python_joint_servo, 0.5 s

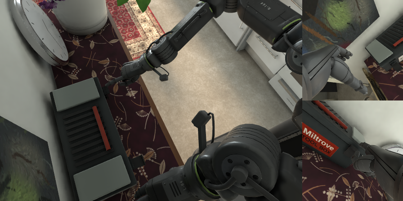R joints 28 89 -48 107 37 -32 60, 511 -469 127, 25 -4 -97, 95 -17 26, 0, tips 26 70 74, 23 121 81, 4 34 53, -8 32 50, -18 31 46. L joints 116 3 -96 76 81 -81 74, 562 -86 362, 0 0 -100, -100 0 0, 81, tips 13 10 103, 18 -89 104, 3 -90 105, -11 -90 102, -24 -88 86. Torso joints 680. Camera 596 -84 783, -19 -39 -90, -92 40 2
right.servo_j([0.490, 1.553, -0.836, 1.867, 0.646, -0.551, 1.053])
right.gripper.move(0.000)
right.move_thumb(0.026, 0.070, 0.074)
right.move_index(0.023, 0.121, 0.081)
right.move_middle(0.004, 0.034, 0.053)
right.move_ring(-0.008, 0.032, 0.050)
right.move_little(-0.018, 0.031, 0.046)
left.servo_j([2.024, 0.052, -1.678, 1.326, 1.410, -1.412, 1.297])
left.gripper.move(0.081)
left.move_thumb(0.013, 0.010, 0.103)
left.move_index(0.018, -0.089, 0.104)
left.move_middle(0.003, -0.090, 0.105)
left.move_ring(-0.011, -0.090, 0.102)
left.move_little(-0.024, -0.088, 0.086)
torso.move(0.680)

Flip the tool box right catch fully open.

right.servo_j([0.426, 1.489, -0.849, 1.813, 0.496, -0.510, 1.152])
right.move_thumb(0.025, 0.070, 0.074)
right.move_index(0.023, 0.120, 0.082)
right.move_little(-0.017, 0.031, 0.047)
left.servo_j([2.023, 0.051, -1.678, 1.323, 1.410, -1.412, 1.296])
